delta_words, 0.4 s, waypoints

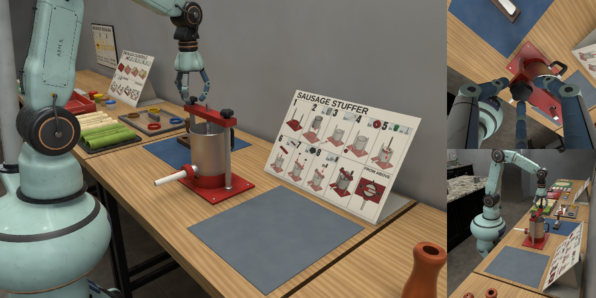R -111 299 1116, 0 100 0, 75 0 -66, 49, tips 0 -32 146, 28 16 147, -28 16 146. Base. Camera 566, -1 40 92, 100 3 0

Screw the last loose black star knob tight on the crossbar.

R left 1 ccw 49 open 1t500499500i501501500m500500500 B500500500
